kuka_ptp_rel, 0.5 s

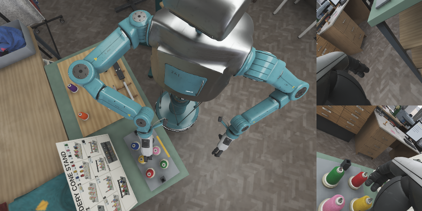R joints 94 25 -104 110 45 -64 81, 482 -20 166, 2 4 -100, 94 33 3, 53, tips 16 13 124, 22 81 125, 4 81 126. L joints -32 52 -8 128 7 -48 48, 295 324 -14, 0 0 -100, -100 0 0, 96, tips 15 12 123, 21 -106 124, 4 -106 125. Torso joints 358. Base. Camera 477 44 928, -27 -15 -95, -41 91 -3

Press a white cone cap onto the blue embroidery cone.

R: PTP_REL {A1 5.63, A2 25.53, A3 -5.96, A4 17.60, A5 2.81, A6 11.63, A7 -18.09}
R: GRIP(52.9)
L: PTP_REL {A1 0.03, A2 0.04, A3 -0.01, A4 0.05, A5 0.01, A6 -0.06, A7 0.03}
